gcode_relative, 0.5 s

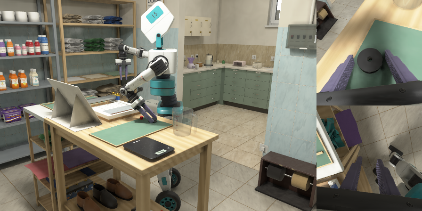R 394 -180 178, -1 -1 -100, -92 -39 1, 34. L 73 455 26, -70 10 -71, 14 99 0, 74. Base. Camera -92 2108 572, 8 -96 -26, -100 -8 1

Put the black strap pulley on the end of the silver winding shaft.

T2 G91 G1 X0.2 Y0.1 Z-1.0 A0.0 B0.0 C0.0 S46.8
